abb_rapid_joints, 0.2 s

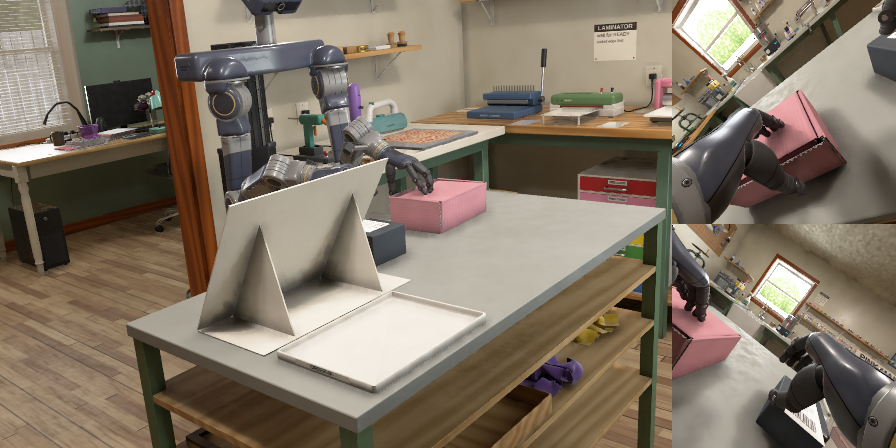R joints -31 2 48 111 51 -49 -47, 532 -193 967, 63 24 -74, 70 23 68, 46, tips 15 17 124, 21 77 125, 4 79 125, -13 76 122, -28 81 109. L joints -27 20 -11 101 -30 -79 37, 518 13 929, 29 1 -96, -96 -7 -29, 94, tips 15 6 124, 21 -102 125, 4 -104 124, -13 -100 122, -28 -99 105. Torso joints 590. Base. Camera 1645 -1496 1385, -66 70 -27, 74 66 -9
T_ROB_R: MoveAbsJ [-30.9,1.7,48.3,111.3,51.0,-49.2,-47.0], vmax, fine, tool0;
T_ROB_R: g_MoveTo 46.3;
T_ROB_R: Set_thumb [15.1,16.7,124.4];
T_ROB_R: Set_index [20.6,77.2,125.4];
T_ROB_R: Set_middle [3.9,78.7,125.3];
T_ROB_R: Set_ring [-12.5,76.1,121.9];
T_ROB_R: Set_little [-27.8,81.0,109.0];
T_ROB_L: MoveAbsJ [-26.9,20.4,-10.7,101.3,-29.7,-78.6,36.7], vmax, fine, tool0;
T_ROB_L: g_MoveTo 93.5;
T_ROB_L: Set_thumb [14.9,5.6,124.4];
T_ROB_L: Set_index [21.0,-101.9,125.4];
T_ROB_L: Set_middle [4.0,-103.9,124.3];
T_ROB_L: Set_ring [-13.0,-99.6,121.7];
T_ROB_L: Set_little [-27.5,-99.3,105.0];
Set_torso [590.3];
Set_base [0.0,0.0,0.0];

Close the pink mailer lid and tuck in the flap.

T_ROB_R: MoveAbsJ [-28.5,-10.4,44.6,109.3,73.6,-32.4,-61.1], vmax, fine, tool0;
T_ROB_R: g_MoveTo 38.5;
T_ROB_R: Set_thumb [15.1,21.3,124.4];
T_ROB_R: Set_index [20.6,72.5,125.4];
T_ROB_R: Set_middle [4.1,73.5,125.2];
T_ROB_R: Set_ring [-12.5,70.7,121.9];
T_ROB_R: Set_little [-27.6,74.8,109.0];
T_ROB_L: MoveAbsJ [-26.8,20.5,-10.6,100.9,-29.2,-78.7,36.5], vmax, fine, tool0;
T_ROB_L: g_MoveTo 89.2;
T_ROB_L: Set_thumb [15.4,5.5,124.1];
T_ROB_L: Set_index [21.1,-103.7,123.9];
T_ROB_L: Set_middle [5.0,-96.4,125.8];
T_ROB_L: Set_ring [-13.0,-99.7,121.7];
T_ROB_L: Set_little [-27.5,-99.5,105.3];
Set_base [0.1,-0.1,0.0];
